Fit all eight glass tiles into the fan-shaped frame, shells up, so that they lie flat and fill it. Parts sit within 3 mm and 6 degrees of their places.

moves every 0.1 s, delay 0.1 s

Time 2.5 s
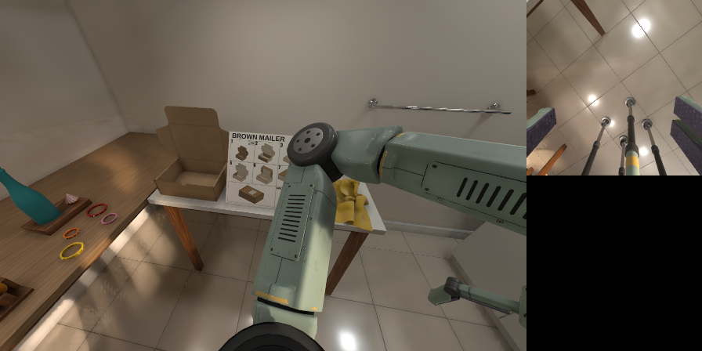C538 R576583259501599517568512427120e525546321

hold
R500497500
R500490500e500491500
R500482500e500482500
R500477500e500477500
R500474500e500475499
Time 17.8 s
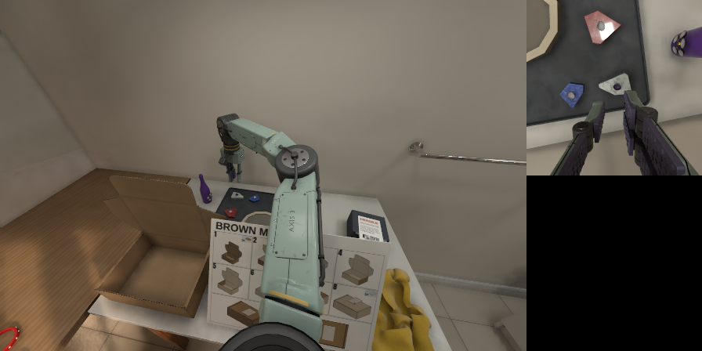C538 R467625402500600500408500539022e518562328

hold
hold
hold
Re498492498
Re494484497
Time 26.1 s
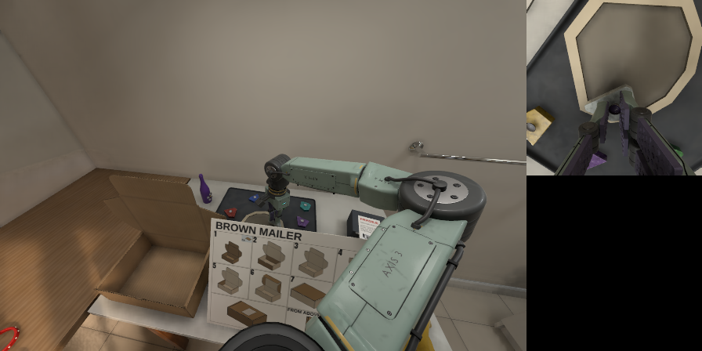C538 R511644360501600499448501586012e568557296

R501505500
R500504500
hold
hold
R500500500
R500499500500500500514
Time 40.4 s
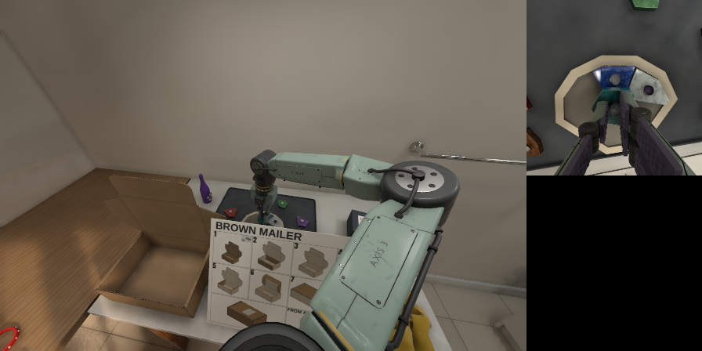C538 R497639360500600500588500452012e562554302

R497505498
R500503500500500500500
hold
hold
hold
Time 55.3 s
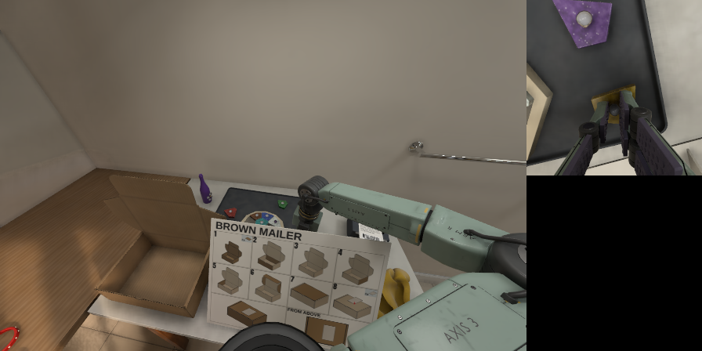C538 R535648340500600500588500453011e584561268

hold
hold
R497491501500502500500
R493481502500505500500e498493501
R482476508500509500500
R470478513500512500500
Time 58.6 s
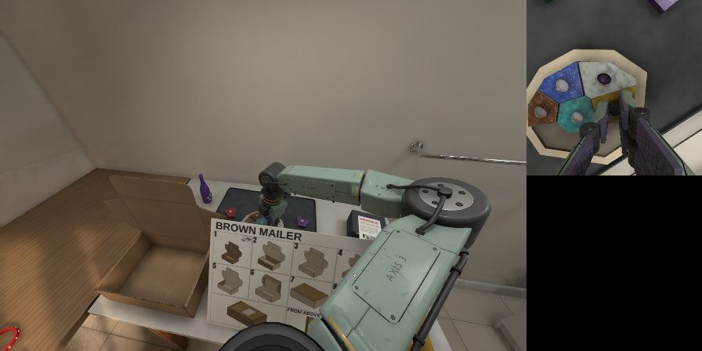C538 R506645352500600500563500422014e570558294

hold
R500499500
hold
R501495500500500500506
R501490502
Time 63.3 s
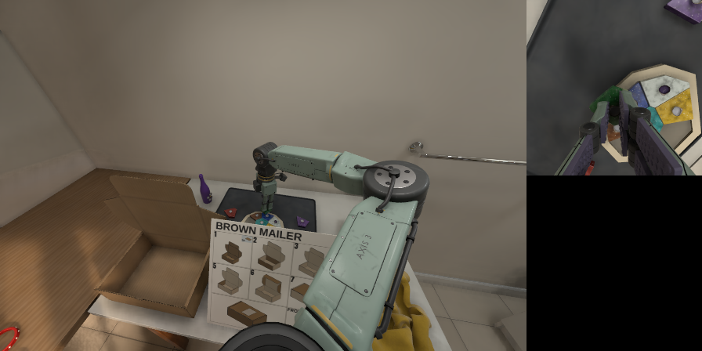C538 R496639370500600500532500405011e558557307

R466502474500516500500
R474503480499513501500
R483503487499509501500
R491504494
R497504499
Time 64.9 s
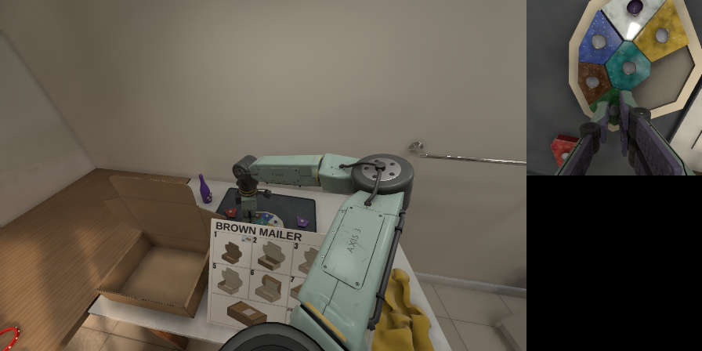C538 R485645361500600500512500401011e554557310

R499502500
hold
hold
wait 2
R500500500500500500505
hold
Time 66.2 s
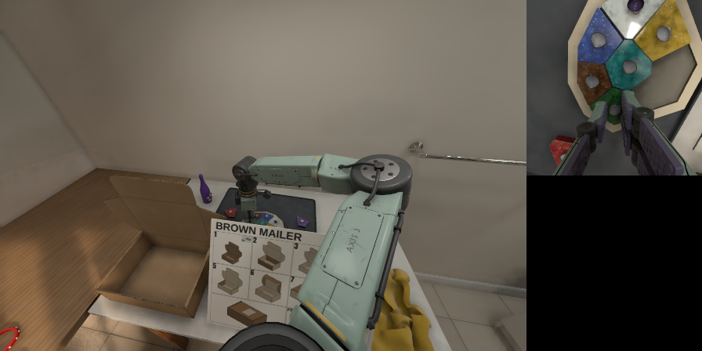C538 R484645361500600500512500401016e554557310

R495488504500501500500
R480489513500502500500
R465493522500504500500
R457498527500504499500
R459501526500504499500
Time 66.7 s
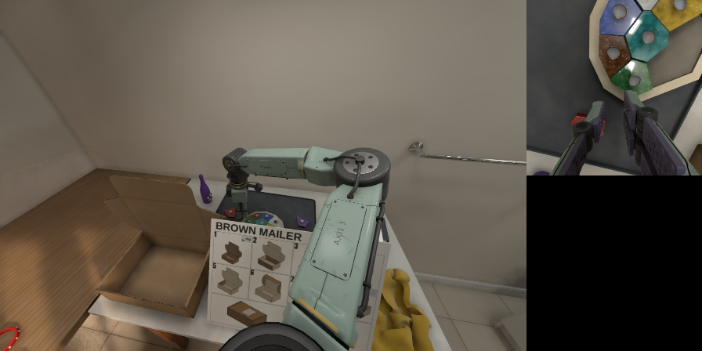C538 R472641369500600499507499400022e542557318

R468502520501503500500
R481503512501502500500
R492504506
R498505502
hold
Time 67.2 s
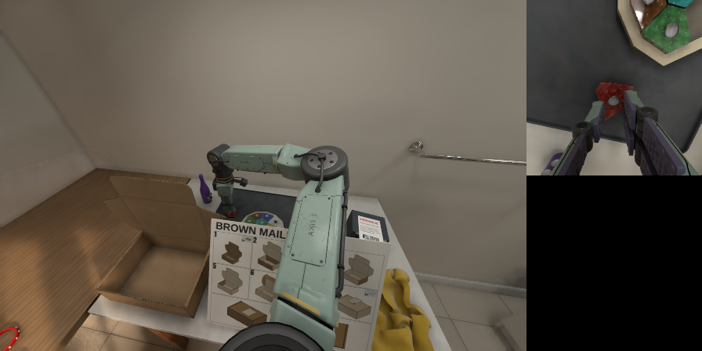C538 R462643376500600500504500400022e532560323

hold
hold
R500506500
R500511501
R499512501
R500509501
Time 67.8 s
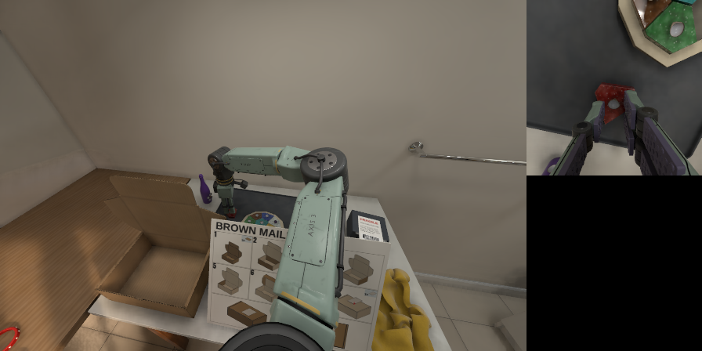C538 R462646376500600500504500400022e532562324

R500508500
R500506500
R500503500
R500502500500500500490
R500502500500500500490
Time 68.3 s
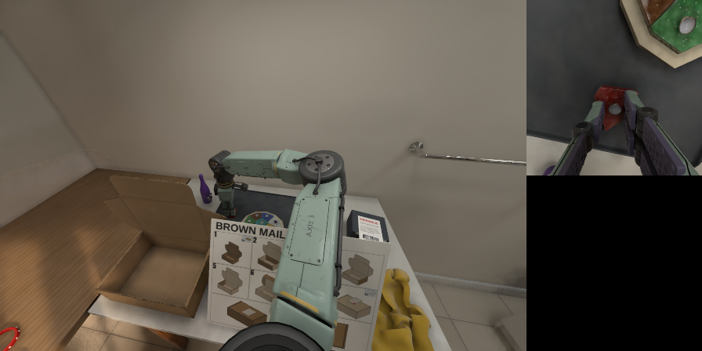C538 R462648376500600500504500400022e532563324

R500502500500500500490
R500502500500500500493
hold
hold
R500502500500500500496
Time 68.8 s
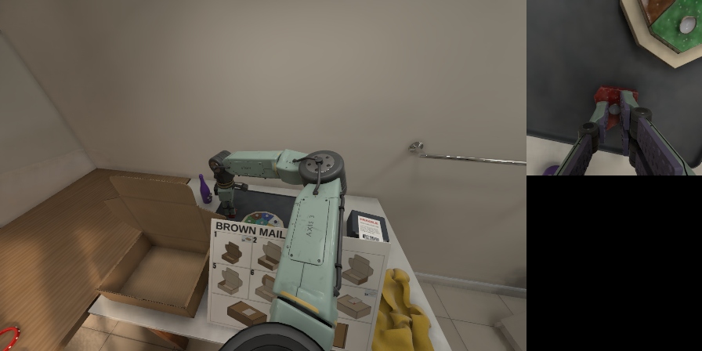C538 R462649376500600500504500400013e532563324

hold
hold
R502492498500497500500
R506481495500493500500
R517475485500488500500
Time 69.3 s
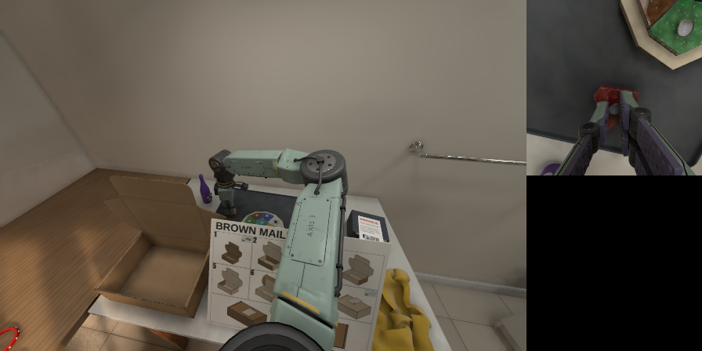C538 R463645375500600500509500400012e534561323

R528477476500484500500
R535486469499481500500e540490475
R537495467499480500500
R538500466499479500500
R538500466499479500500
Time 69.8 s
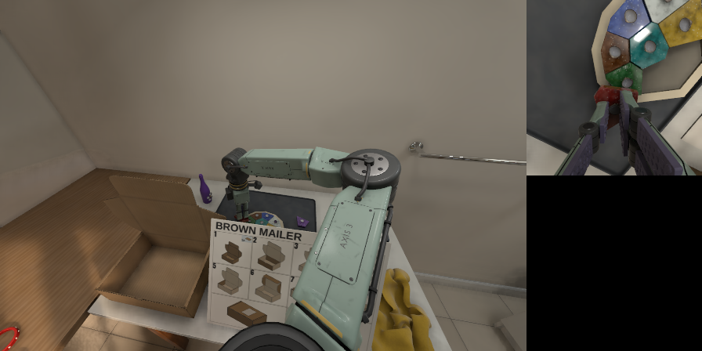C538 R481639359500600501542501409012e554555310

R537501467499480500500
R533502471499482500500
R524503478499486499500
R516504485499490499500
R509505492
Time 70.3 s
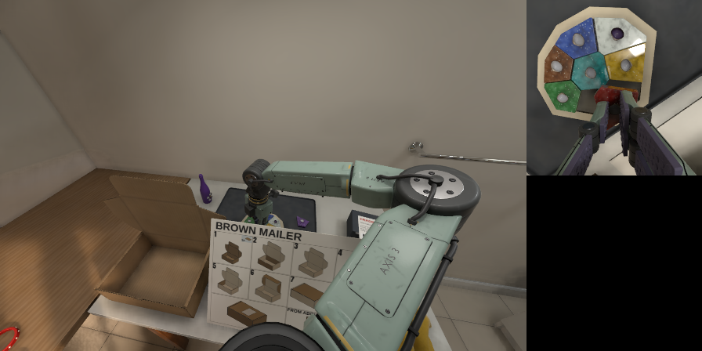C538 R496640346500600500566500425012e567554296

R503505498
R500503500500499500500
hold
R500500500500500500500
hold
hold
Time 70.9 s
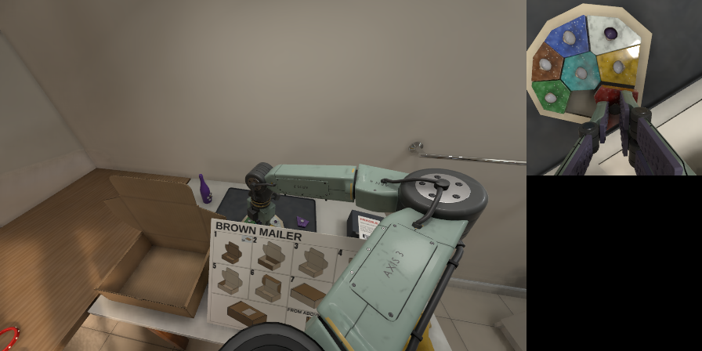C538 R497641345500600500568500426012e568555295

R500501501500501500500
R500503501
R500505501
R500505500
R500505501
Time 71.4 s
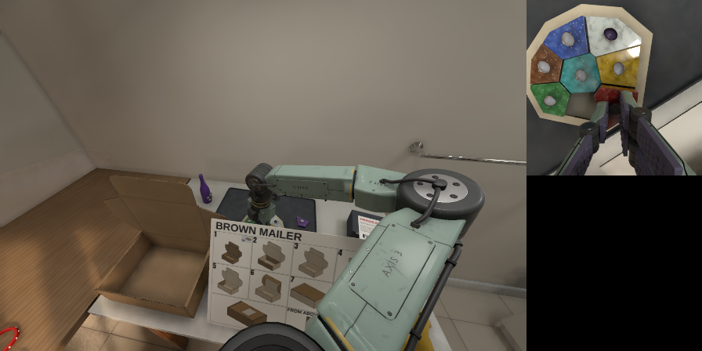C538 R497643346500600500567500426012e568556296

R500505501
R500505501
R500504500
hold
R500501499
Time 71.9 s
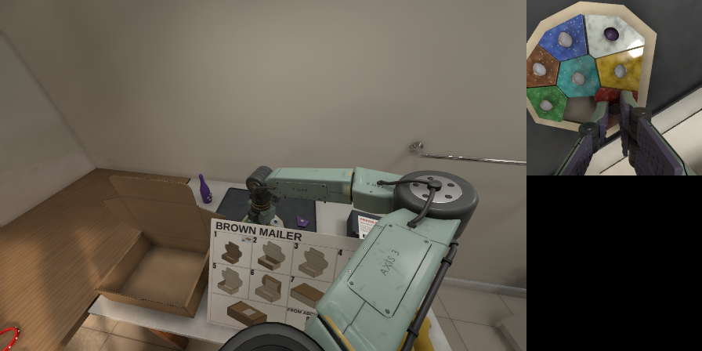C538 R497645346500600500567500426012e568557297

R500501499
R500501500
hold
hold
hold
R500499500500500500514
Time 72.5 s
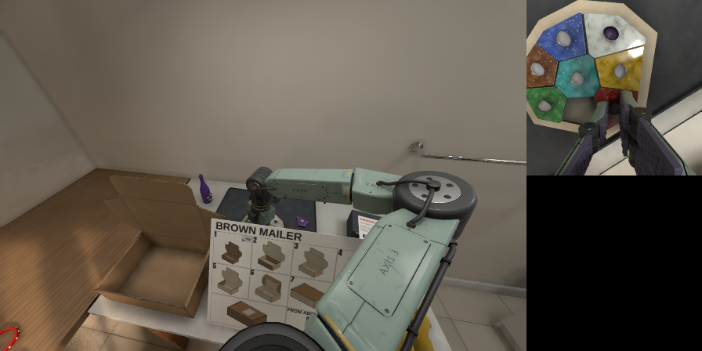C538 R497646346500600500567500426012e568557297

R500499500500500500505
hold
hold
hold
R500499500
R500498500500501500505
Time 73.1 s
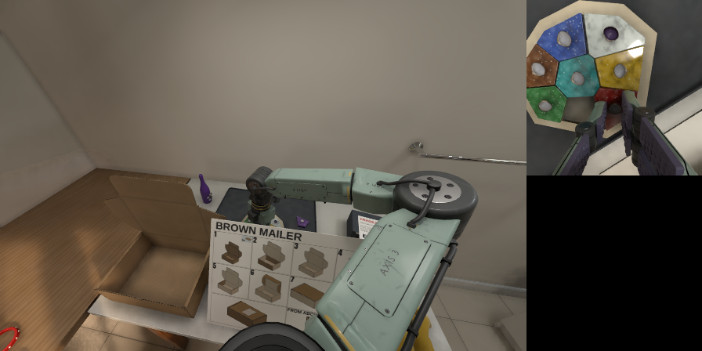C538 R497645346500600500567500426017e568557297

R501493500500503500500
R506488502500505500500
R519489508500509500500
R534492514500512500500
R544496518500514500500
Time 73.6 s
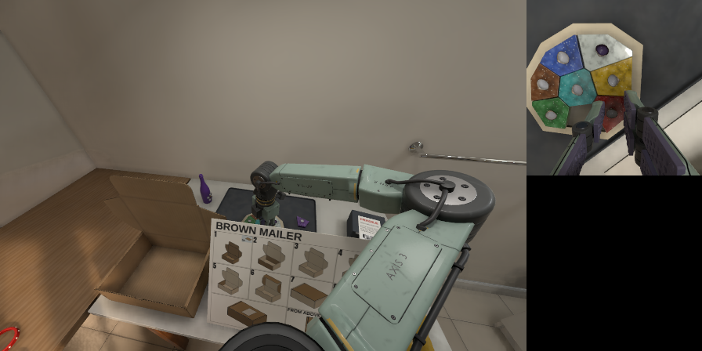C538 R504641349500600500557500418022e570555292

R547499519500515500500
R548501519500515500500
R548501519500515500500
R545501518500514500500e508507490
R540502515500513499500e506507493
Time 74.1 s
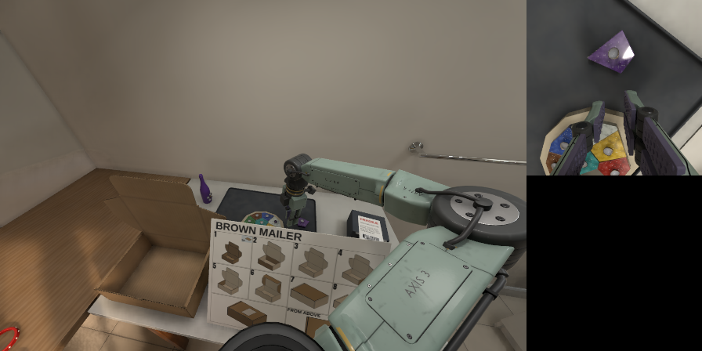C538 R530640359499600499532500405022e576557285

R530503512501510499500
R521503509501507499500
R510503505500504499500
R503504501
R500503500
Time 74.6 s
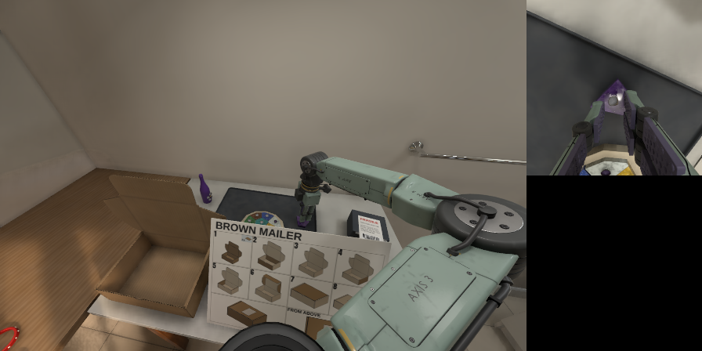C538 R539642363500600499521499402022e577559284

hold
R499500500
hold
hold
hold
R500506501501500501500
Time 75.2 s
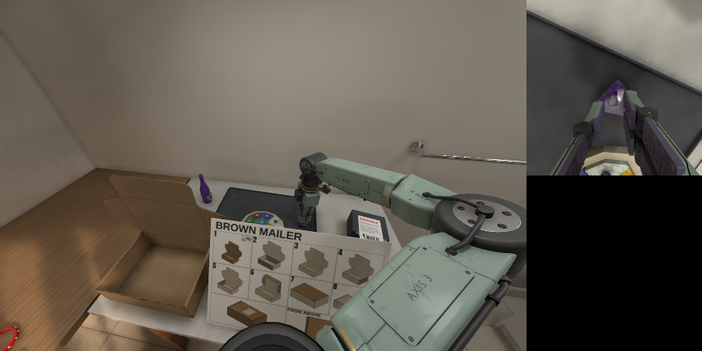C538 R539642363500600500521499402022e577559284

R499512501
R499513500
R500509500
R500507500
R500506500
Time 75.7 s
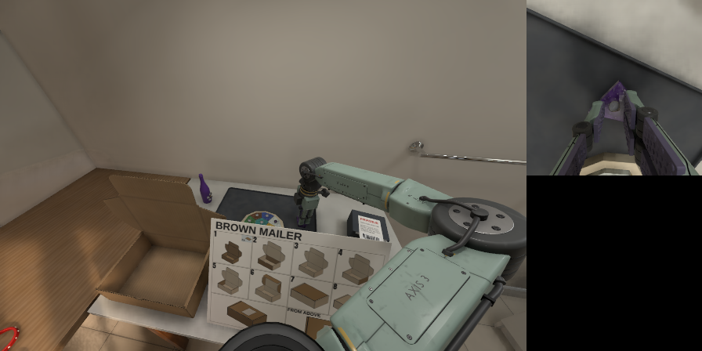C538 R539647363499600500521500402022e577562285

hold
R500503500500500500487
hold
hold
hold
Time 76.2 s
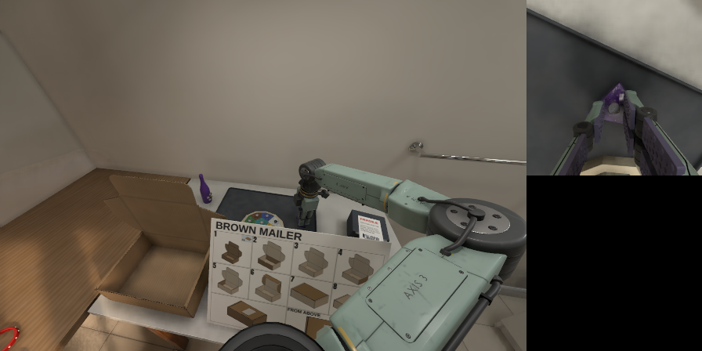C538 R539648363500600500521500402016e577562285

R500502501
hold
R500502501501500500497
R500502501501500500497
hold
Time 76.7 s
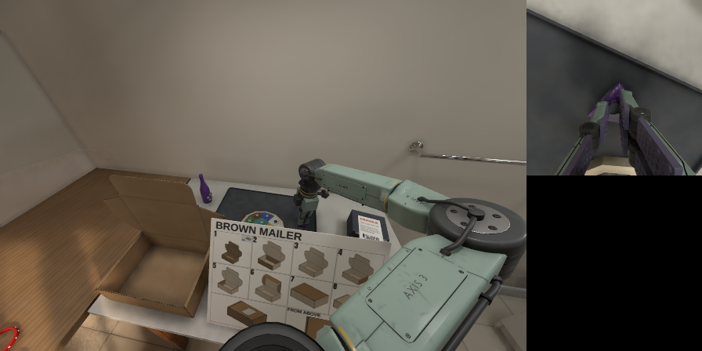C538 R539648363500600500521500402012e577562285

hold
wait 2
R499492500500493500500
R496482500500485501500
R488476497500476501500
R479477494500469500500
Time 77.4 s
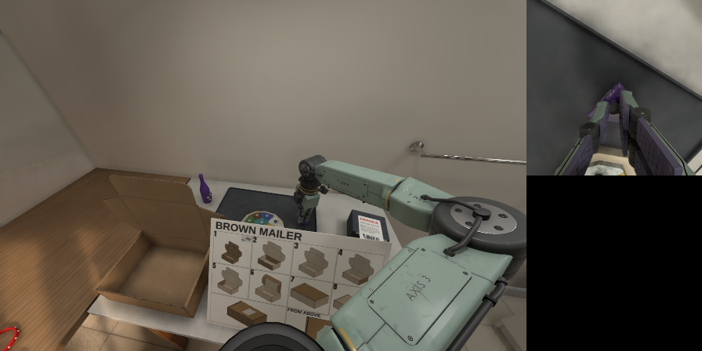C538 R537642363499600500541501409012e577559284

R473486493500464500500
R472496493500461500500
R470500493500459500500
R470500493500458500500
R471500493500459500500
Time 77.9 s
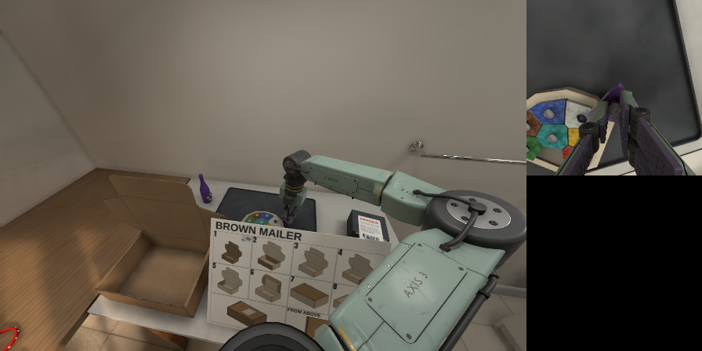C538 R522638359500600500591500459012e575560288

R471500492500459501500
R471500493500460501500
R471500493500460500500
R469500492500458500500
R471500493500459500500
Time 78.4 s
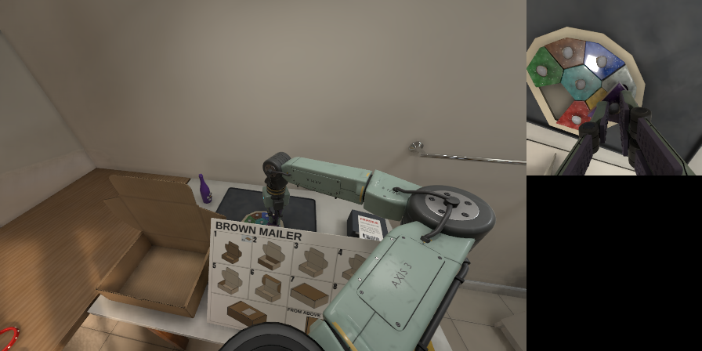C538 R506638355499600500594501533012e571562294

R471500493499459500500
R471500493499460500500
R473501493500462500500
R476502494500466501500
R481503495500472501500
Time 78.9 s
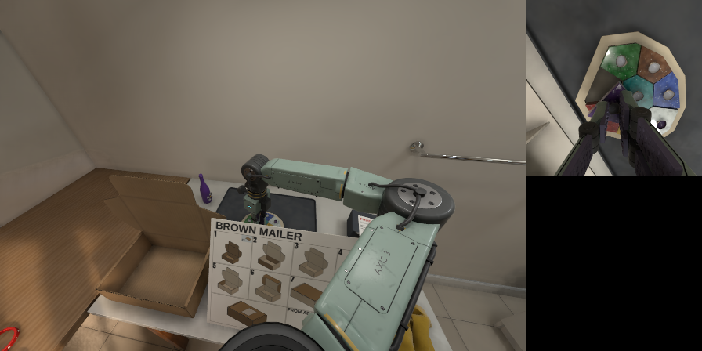C538 R491639351500600499549501587012e566565302

R487503497500480500500
R494504498500490500500
R498505499
hold
hold
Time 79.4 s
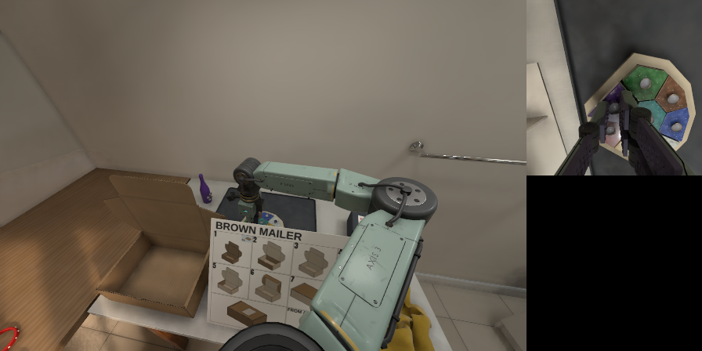C538 R487641350500600499531501595012e564567304

hold
R500504501501501500500
R501508501
R502508502
R503506503
R502504502
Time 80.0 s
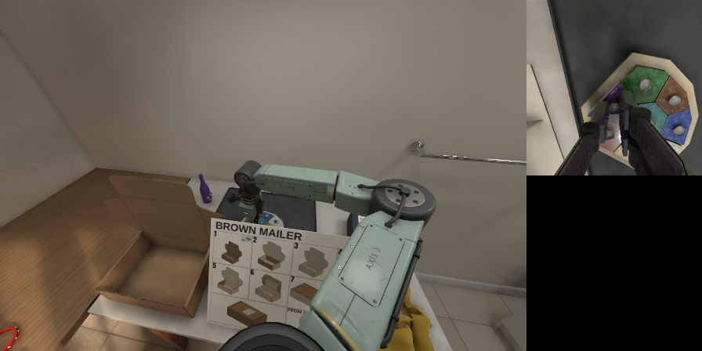C538 R488644351500600500532500595012e564568304

R501503500
R500502500
R500502500
hold
hold
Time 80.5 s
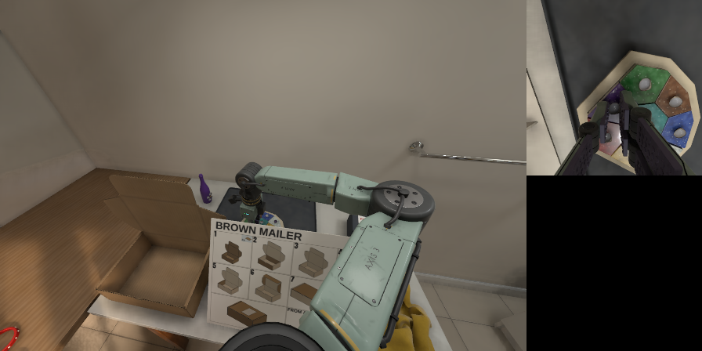C538 R488645351500600500532500595012e564569304

hold
hold
R500500500500500500505
hold
R500499500
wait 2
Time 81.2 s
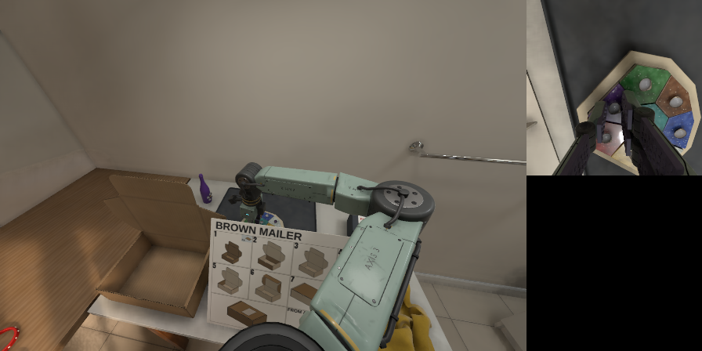C538 R488645351500600500532500595017e564569304

hold
R500498500500500500505
R500491500
R500483500501500499540
R502473502503500499538
R504466505505500500500e505486491
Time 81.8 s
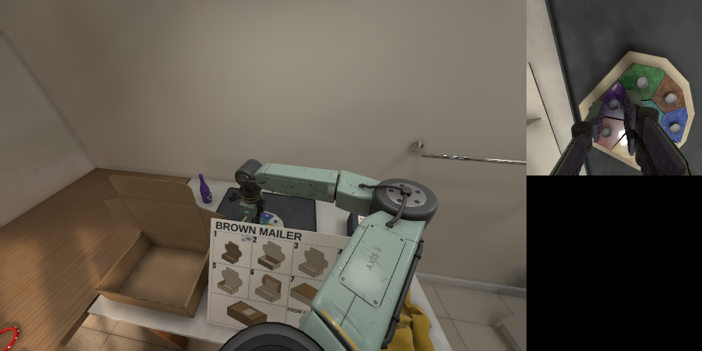C538 R488640351501600501532499595029e564565303

R507463507508500500500
R509464508512500499500
R511463511516500498500
R512463513518500498500
R514465515519500498500
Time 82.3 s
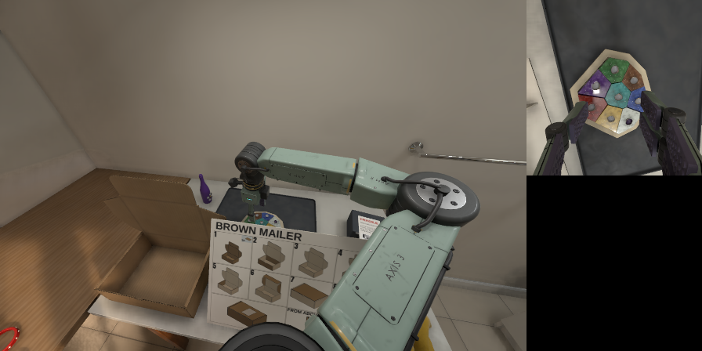C538 R493620356502597523532478592060e569555294

R515467516519500498500
R516468517519500499500e513498478
R517471517519500499500e516514483
R517476517519500499500e515516484
R518478518520500498500e513510482
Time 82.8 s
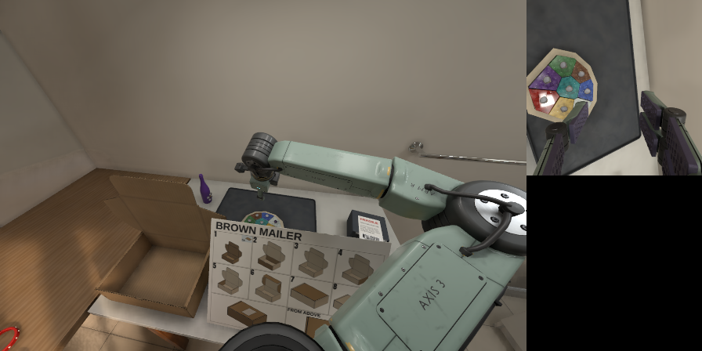C538 R501603365505583555531446578060e576556283

R517482518520500498500e512507481
R517486517519500498500e512510482
R515491514516500499500
R512495511513500499500
R506497506
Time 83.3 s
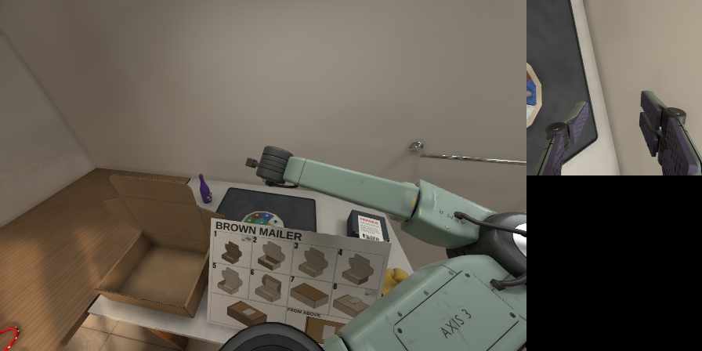C538 R510595373507561579529423557060e582561274

R502499502
R500500500501500500500
hold
hold
hold
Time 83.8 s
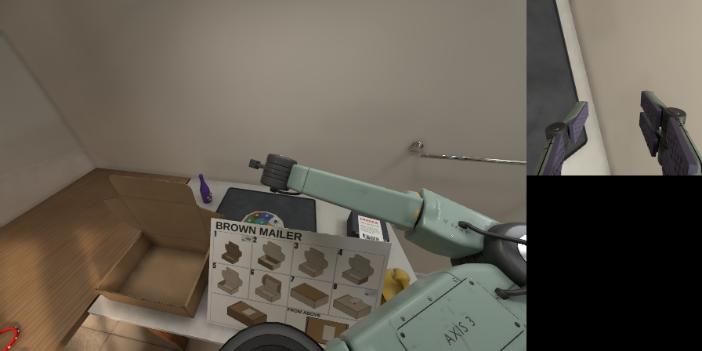C538 R511594374507557582529420553060e582561274

hold
hold
hold
hold
hold
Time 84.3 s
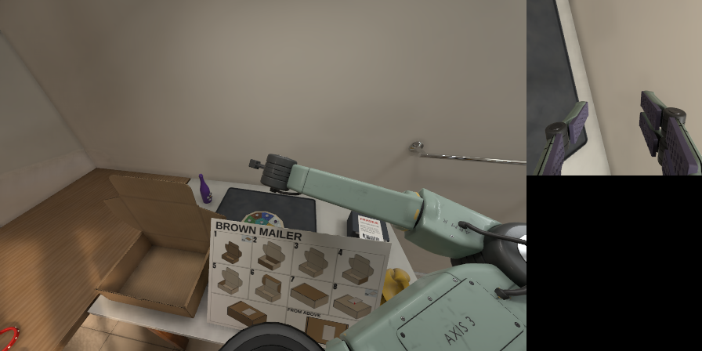C538 R511594374507557582529420553060e582561274

hold
hold
hold
hold
hold
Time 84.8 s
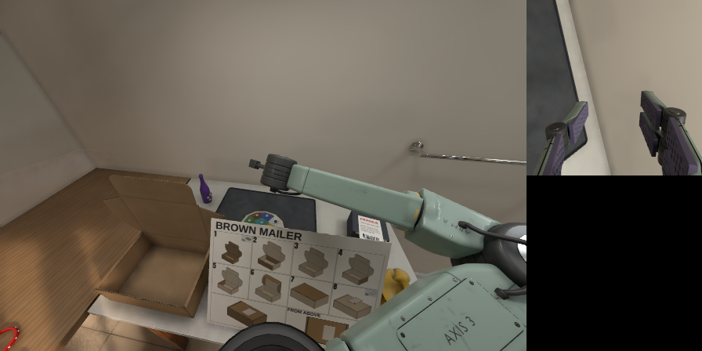C538 R511594374507557582529420553060e582561274

done
